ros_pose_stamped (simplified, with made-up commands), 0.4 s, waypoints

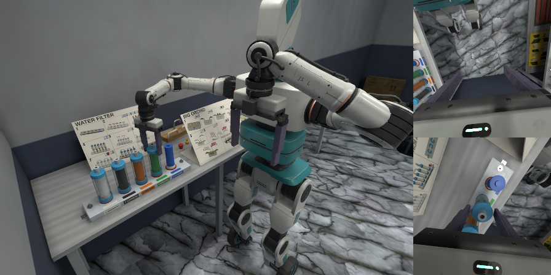R 465 -360 971, 0 0 -100, -36 93 0, 71. L 406 170 1186, 0 0 -100, 0 100 0, 128. Base. Camera 846 479 1516, -57 -67 -48, -75 66 -2
right_pose: {position: {x: 0.4654, y: -0.3595, z: 0.9714}, orientation: {x: -0.182, y: 0.983, z: 0.000, w: 0.001}}
right_gripper: {position: 0.0709}
left_pose: {position: {x: 0.4061, y: 0.1698, z: 1.1856}, orientation: {x: 0.000, y: -1.000, z: 0.000, w: 0.000}}
left_gripper: {position: 0.1280}
base: {forward: 0.0000, left: 0.0000, turn_left: 0.000}

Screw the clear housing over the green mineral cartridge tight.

right_pose: {position: {x: 0.4652, y: -0.3603, z: 0.9718}, orientation: {x: -0.181, y: 0.984, z: 0.000, w: 0.001}}
right_gripper: {position: 0.0679}
base: {forward: 0.0003, left: 0.0000, turn_left: 0.001}
